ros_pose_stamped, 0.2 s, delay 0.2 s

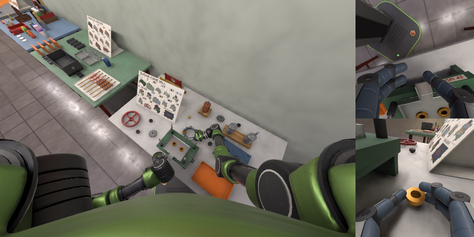R 488 -60 25, 40 87 -30, 91 -35 19, 24, tips 0 -22 145, 12 15 145, -12 22 147. L 224 90 137, -1 -2 -100, 87 50 -2, 26, tips 0 22 146, 12 -21 147, -12 -21 146. Base. Head 0 60. Camera 99 0 914, 50 0 -87, 0 -100 0
right_pose: {position: {x: 0.4884, y: -0.0600, z: 0.0250}, orientation: {x: -0.632, y: -0.502, z: -0.527, w: 0.266}}
right_gripper: {position: 0.0236}
right_thumb: {thumb_x: 0.0000, thumb_y: -0.0218, thumb_z: 0.1453}
right_index: {index_x: 0.0115, index_y: 0.0154, index_z: 0.1449}
right_middle: {middle_x: -0.0115, middle_y: 0.0223, middle_z: 0.1467}
left_pose: {position: {x: 0.2240, y: 0.0902, z: 0.1372}, orientation: {x: -0.499, y: -0.866, z: 0.013, w: 0.001}}
left_gripper: {position: 0.0260}
left_thumb: {thumb_x: 0.0000, thumb_y: 0.0223, thumb_z: 0.1456}
left_index: {index_x: 0.0115, index_y: -0.0209, index_z: 0.1470}
left_middle: {middle_x: -0.0115, middle_y: -0.0207, middle_z: 0.1462}
base: {forward: 0.0000, left: 0.0000, turn_left: 0.000}
head: {pan: -0.001, tilt: 1.046}

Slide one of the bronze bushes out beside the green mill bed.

right_pose: {position: {x: 0.4882, y: -0.0600, z: 0.0264}, orientation: {x: -0.632, y: -0.502, z: -0.527, w: 0.266}}
right_gripper: {position: 0.0313}
right_thumb: {thumb_x: 0.0000, thumb_y: -0.0264, thumb_z: 0.1454}
right_index: {index_x: 0.0115, index_y: 0.0213, index_z: 0.1459}
right_middle: {middle_x: -0.0115, middle_y: 0.0260, middle_z: 0.1470}
left_pose: {position: {x: 0.2240, y: 0.0903, z: 0.1372}, orientation: {x: -0.499, y: -0.866, z: 0.013, w: 0.000}}
left_gripper: {position: 0.0812}
left_thumb: {thumb_x: 0.0000, thumb_y: 0.0498, thumb_z: 0.1458}
left_index: {index_x: 0.0115, index_y: -0.0491, index_z: 0.1472}
left_middle: {middle_x: -0.0115, middle_y: -0.0493, middle_z: 0.1470}
base: {forward: 0.0000, left: -0.0001, turn_left: 0.001}
head: {pan: 0.000, tilt: 1.046}
